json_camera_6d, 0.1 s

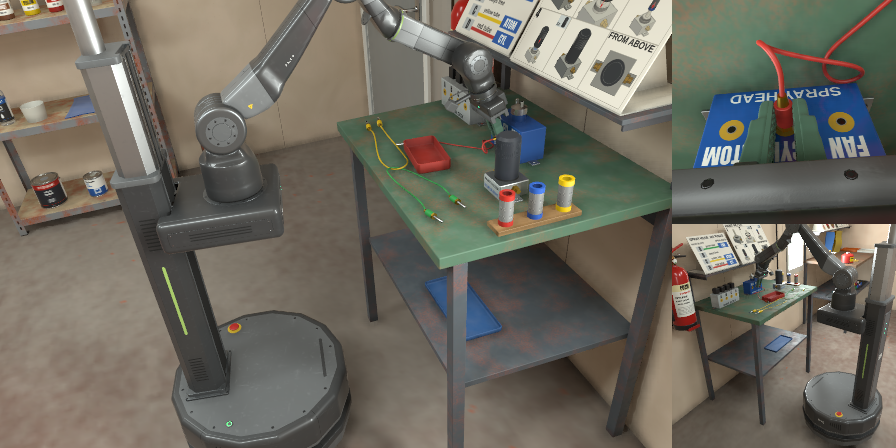R 426 -234 1472, 44 70 56, -26 -50 82, 14. Base. Camera 1570, -11 -83 -54
{"arm": {"position": [0.426, -0.234, 1.472], "rotation": [-0.861, 0.508, 0.036, -0.261, -0.502, 0.825], "gripper": 0.014}, "base": [0.000, 0.000, 0.000]}

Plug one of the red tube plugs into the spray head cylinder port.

{"arm": {"position": [0.424, -0.233, 1.471], "rotation": [-0.861, 0.507, 0.036, -0.261, -0.501, 0.825], "gripper": 0.031}, "base": [0.000, 0.000, 0.000]}
